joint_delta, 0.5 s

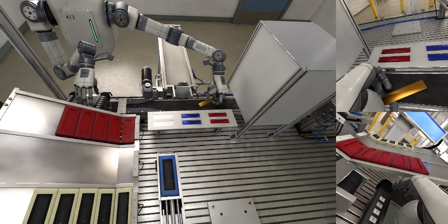R joints 18 -3 -60 126 -35 -106 44, 371 39 134, 31 -2 -95, 95 -2 31, 96, tips 15 -12 123, 21 106 124, 4 106 125, -13 107 122, -28 104 102. L joints -2 69 23 49 95 -62 -21, 380 610 107, 20 -33 -92, -89 -45 -3, 15, tips 17 -26 106, 17 -68 107, 6 -43 74, -10 -40 66, -21 -39 60. Torso joints 547. Camera 854 309 708, -56 11 -82, 9 99 7

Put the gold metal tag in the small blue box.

R501499500499500500500500i500500500m500500500r500500500l500500500 L509497494493501500489493t500496501i500505501m500500499r500500499l500500500
